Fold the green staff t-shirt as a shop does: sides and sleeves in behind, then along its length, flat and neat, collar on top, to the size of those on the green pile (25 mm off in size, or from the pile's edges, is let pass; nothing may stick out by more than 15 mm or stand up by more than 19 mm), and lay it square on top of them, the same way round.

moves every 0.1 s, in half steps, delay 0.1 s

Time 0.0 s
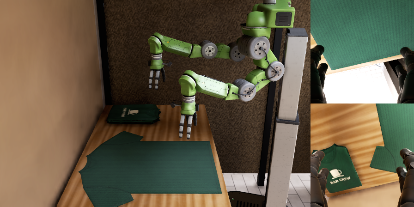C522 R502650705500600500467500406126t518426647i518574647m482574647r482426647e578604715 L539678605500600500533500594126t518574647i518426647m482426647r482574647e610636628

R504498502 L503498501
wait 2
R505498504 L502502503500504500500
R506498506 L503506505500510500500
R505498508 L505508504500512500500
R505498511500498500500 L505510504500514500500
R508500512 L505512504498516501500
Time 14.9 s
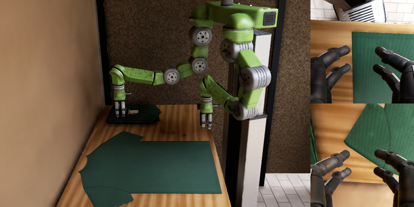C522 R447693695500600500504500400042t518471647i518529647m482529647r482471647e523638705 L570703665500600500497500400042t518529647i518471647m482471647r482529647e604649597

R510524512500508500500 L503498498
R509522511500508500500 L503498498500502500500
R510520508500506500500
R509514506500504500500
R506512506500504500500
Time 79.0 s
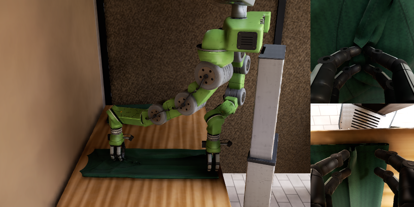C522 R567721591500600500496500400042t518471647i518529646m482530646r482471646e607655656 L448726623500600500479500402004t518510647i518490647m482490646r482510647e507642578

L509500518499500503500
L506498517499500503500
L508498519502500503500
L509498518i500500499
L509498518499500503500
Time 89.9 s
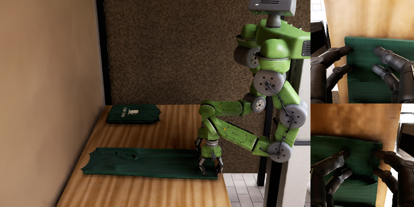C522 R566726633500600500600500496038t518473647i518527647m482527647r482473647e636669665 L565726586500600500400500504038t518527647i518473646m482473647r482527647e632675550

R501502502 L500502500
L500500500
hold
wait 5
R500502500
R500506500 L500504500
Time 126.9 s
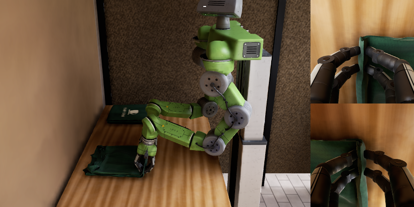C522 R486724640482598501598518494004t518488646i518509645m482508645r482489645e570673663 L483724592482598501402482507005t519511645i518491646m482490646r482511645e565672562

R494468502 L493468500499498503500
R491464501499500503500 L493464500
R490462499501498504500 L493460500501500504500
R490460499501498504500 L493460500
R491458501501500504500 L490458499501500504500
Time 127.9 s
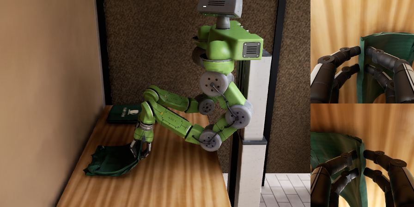C522 R480703640475597501597525494004t518488646i518509645m482508645r482489645e565668661 L478703592475597501403475505005t519511645i518491646m482490646r482511646e561667563

R491462501501498504500 L490462499499498506500
R491466501501498504500 L491464501
R491468501501500504500 L494468502501500504500
R493470500501500504500 L493470500
R494474502501500504500 L494474499501500504500
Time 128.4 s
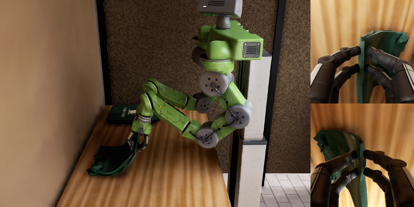C522 R477694641471596501596529495004t518488646i518508645m482508645r482488645e562665660 L475693592471596501404471504004t519511645i518491646m482490646r482511646e558664565

R494476502 L496476501
R496480501501500502500 L497480499499498503500
R497484499 L497484499
R500490500501500502500 L500490500501500502500
hold
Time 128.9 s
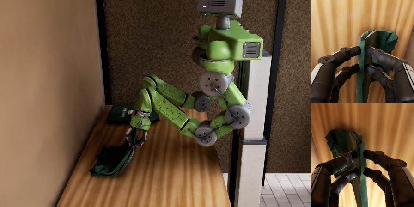C522 R475688641469595501595531495004t518488646i518508645m482508645r482488645e560663660 L473688592469595500405469504004t519512645i518491646m482490646r482511646e556663565

L503498501
R502498499
hold
hold
Re506494501 Le502498499
R503494501e506490501 L502494499e502492499
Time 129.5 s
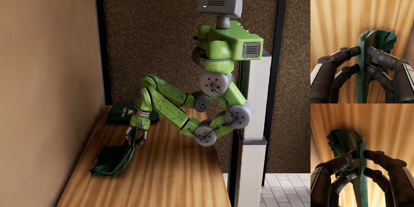C522 R475687641469595502595531495004t518488646i518508645m482508645r482488645e560663659 L473687592468595501405468504004t519512645i518491646m482490646r482511646e556663565

R503480501e503482501 L502480499e500482500
R503466501e500470500 L504466499e498470501
R503454501e500460500 L503454501e498460501
R503450501e500456500 L502450499e498456501
R500452500e500456500 L502452499e498456501
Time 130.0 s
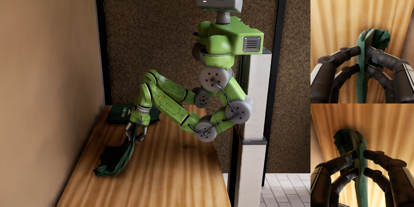C522 R475681641469595502595531495004t518488646i518508645m482508645r482488645e560656660 L473680592468595501405468504004t519512645i518491646m482490646r482511646e556656565

R502456499e500458500 L502456499e500456500
R503458501e501460502 L503458501e500458500
R503458501e503460501 L503458501e500458500
R503458501e503458501 L503458501e500458500
R503460501e503460501 L503460498e502460499
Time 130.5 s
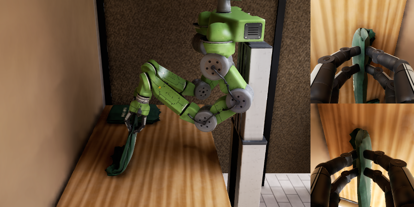C522 R475668641469595502595531495004t518488646i518508645m482508645r482488645e560644660 L472668592468595501405468504004t519512645i518491646m482490646r482511646e556644565

R502468499e503464501 L503468498e502464499
R502482499e503480501 L502482499e502478499
hold
L503498501
hold
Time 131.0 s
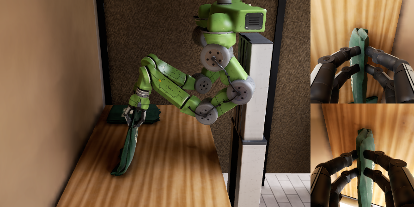C522 R475662641469595502595531495004t518488646i518508645m482508645r482488645e560637660 L473662592468595501405468504004t519512645i518491646m482490646r482511646e556637565

R503498501
hold
hold
hold
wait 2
R500494500499500503500 L500494500
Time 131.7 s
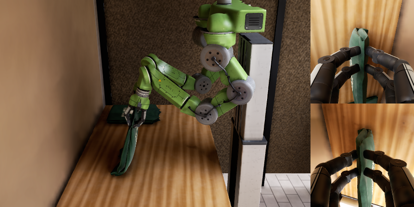C522 R475662641469595502595531495004t518488646i518508645m482508645r482488645e560637660 L473662592468595501405468504004t519512645i518491646m482490646r482511646e556637565

R498488501 L497488499499500503500
R496482501499498503500 L497484499
R496480501501498504500 L497480502501500504500
R496478501501500504500 L496478501501498504500
R496476501501500504500 L493474500501498504500
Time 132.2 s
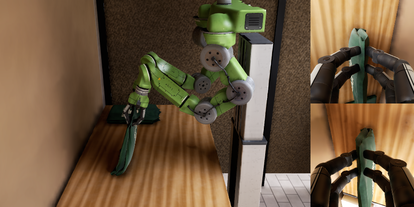C522 R473659641466594501594534496004t518488646i518508645m482508645r482488645e559636659 L471659592466594501406466504004t519512646i518491646m482490646r482511646e555636566

R493472500502500506500 L493472500499500506500
R491472501502500506500 L493472500500500507500
R493470500500498507500 L492468503502500506500
R494466502500498507500 L494466502502500506500
R494466502500500507500 L494468502500500507500
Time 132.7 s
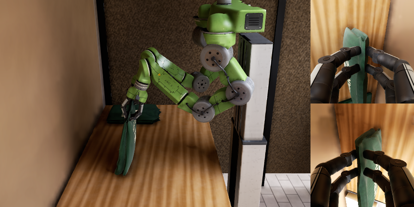C522 R471653641462593501593538496004t519488646i518508645m482508645r482488646e557635659 L469652592462593501407462504004t519512646i518491646m482490646r482511646e553634567

R494466502500500507500 L494468502500500507500
R494466502 L496466501500500507500i500532480
R496468501501500504500 L496468501
R496468501502500506500 L497468502501498504500m500533480
R497468502500500507500 L498470501500498507500
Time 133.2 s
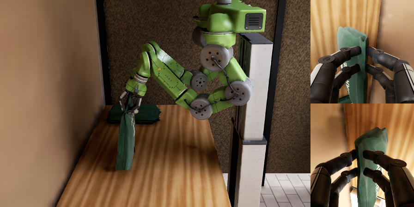C522 R468643641457590501590543497004t519487647i518508645m482508645r482488646e555632658 L466643593457590501410457504004t519512646i518491646m482491646r482511646e551632568

R498472501499500506500 L498470501r500467480
R500474500501500504500 L498474501501500504500
R498476501501500504500 L498476501501500504500
R500480500501500504500 L498478501501500504500
R501484502 L500484500
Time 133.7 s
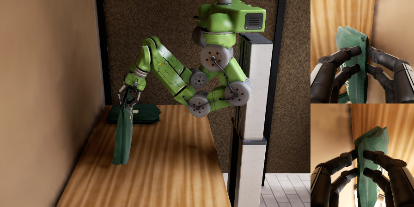C522 R467636641453588501588547497004t519487647i518508645m482508645r482488646e553629658 L465635593453588501412453503004t519512646i518492645m482491646r482511646e549629569

R501486502 L502488499499500503500
R501492502501500502500 L502492499
R503496501
hold
hold
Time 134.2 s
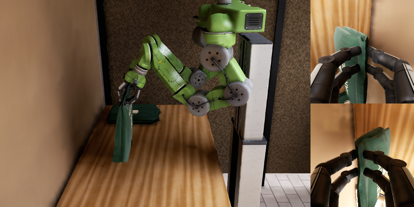C522 R466633642451587502587549497004t519487647i518508645m482508645r482488646e553628657 L464633593451587501413451503004t519512646i518492645m482491646r482511646e548628569

hold
hold
hold
R504498499 L504496499
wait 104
B499496499
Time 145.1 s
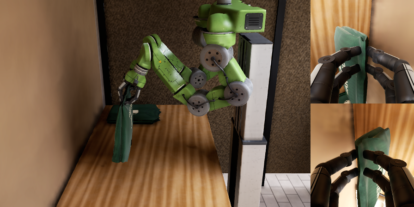C522 R467633642451587502587549497004t519487647i518508645m482508645r482488646e553628658 L465633593451587501413451503004t519512646i518492645m482491646r482511646e548628569

B496490498
B493482497
B490476496
L508496512 B487470494
B485464493
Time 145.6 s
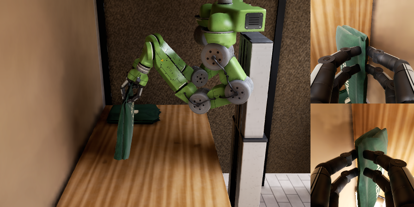C522 R470633651451587502587549496004t519487647i518508645m482508645r482488646e557628665 L468633602451587502413451504004t519512646i518492645m482491646r482511646e551628576

B483458492
B481453491
B479448490
B477445490
B476442489
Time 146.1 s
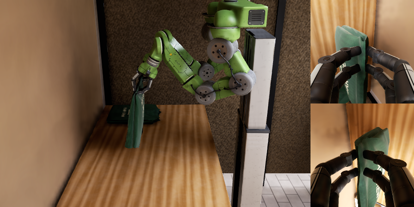C522 R483633680452587504587549493004t519487647i518508645m482508645r482488646e569628689 L479633631452587504413451507004t519512646i518492645m482491646r482511646e561628601

B475439488
B474438488
B474437488
B474436488
B474437488
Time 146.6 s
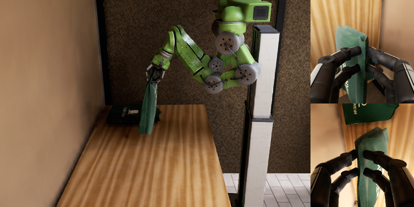C522 R503633718452587506587549489004t519487647i518508645m482508645r482488646e588628722 L496633670452587506413451511004t519512646i518492645m482491646r482512646e576628634

B475439489
B475440489
B476443489
B478447490
B480451491
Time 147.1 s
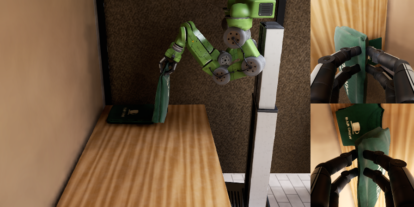C522 R523633754452587508586549485004t519487647i518508645m482508645r482488646e608628755 L514633706452587507414451515004t519512646i518492645m482491646r482512646e592628668

B482455491
B484461492
B486466494
B489473495
B492479496
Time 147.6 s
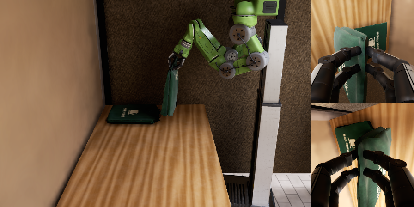C522 R536633776452587509586549483004t518487647i518508645m482508645r482488646e623628777 L526633729452587509414451517004t519512646i518492645m482491646r482512646e605628690

B494486497
B497492499
hold
hold
hold
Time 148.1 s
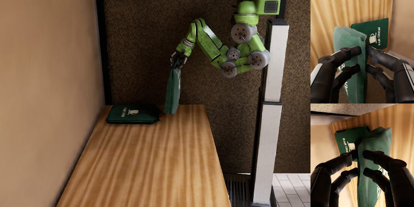C522 R540633783452587510586549482004t518487647i518508645m482508645r482488646e628628784 L530633735452587509415451518004t519512646i518492645m482491646r482512646e608628697

hold
hold
hold
hold
hold
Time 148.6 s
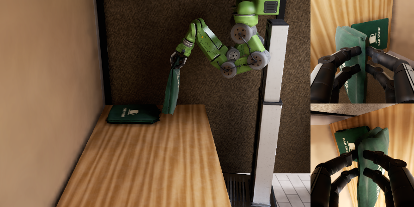C522 R540633783452587510586549483004t518487647i518508645m482508645r482488646e628628784 L530633735452587509415451518004t519512646i518492645m482491646r482512646e608628697

hold
hold
hold
hold
hold
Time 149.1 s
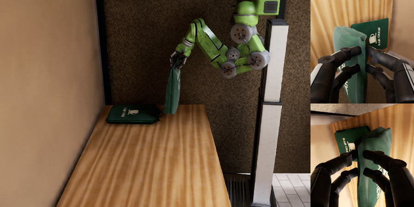C522 R540633782452587510586549483004t518487647i518508645m482508645r482488646e628628784 L530633735452587509414451518004t519512646i518492645m482491646r482512646e608628697

hold
hold
hold
hold
hold
hold
